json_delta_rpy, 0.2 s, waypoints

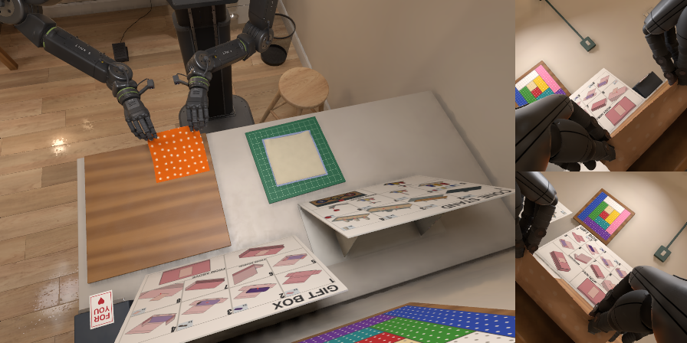R 429 -241 917, 66 18 -73, 71 19 68, 0, tips 11 36 105, 17 43 106, 3 43 107, -10 38 102, -23 40 92. L 427 -118 916, 66 -17 -74, -71 19 -68, 0, tips 13 -36 106, 19 -44 106, 4 -40 106, -10 -38 102, -24 -40 92. Base. Camera 911 -91 1633, -37 16 -91, 26 96 6

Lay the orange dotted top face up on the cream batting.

{"right": {"position": {"x": 3.4, "y": -0.7, "z": 5.9}, "rotation": {"roll": -0.1, "pitch": 0.7, "yaw": 0.0}, "thumb": {"thumb_x": 2.8, "thumb_y": 19.2, "thumb_z": -6.5}, "index": {"index_x": -0.6, "index_y": -11.1, "index_z": -4.0}, "middle": {"middle_x": 0.5, "middle_y": -6.1, "middle_z": -2.7}, "ring": {"ring_x": 0.0, "ring_y": -0.1, "ring_z": 0.0}, "little": {"little_x": 0.1, "little_y": 0.0, "little_z": 0.0}}, "left": {"position": {"x": 3.3, "y": 0.7, "z": 6.9}, "rotation": {"roll": 0.0, "pitch": 0.4, "yaw": -0.1}, "thumb": {"thumb_x": 1.4, "thumb_y": -17.9, "thumb_z": -6.6}, "index": {"index_x": -2.4, "index_y": 11.3, "index_z": -4.1}, "middle": {"middle_x": 0.4, "middle_y": 5.6, "middle_z": -3.0}, "ring": {"ring_x": 0.0, "ring_y": 0.2, "ring_z": 0.4}}, "base": {"forward": 0.0, "left": -0.1, "turn_left": 0.0}}
